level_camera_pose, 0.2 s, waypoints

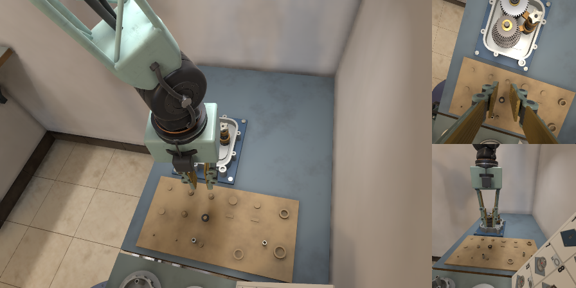R -95 611 287, 0 100 2, 100 0 -6, 28. Camera 733, -8 84 53, 100 10 0
R476653322500600502600500494028

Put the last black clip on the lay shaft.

R476658312500600500600500494028
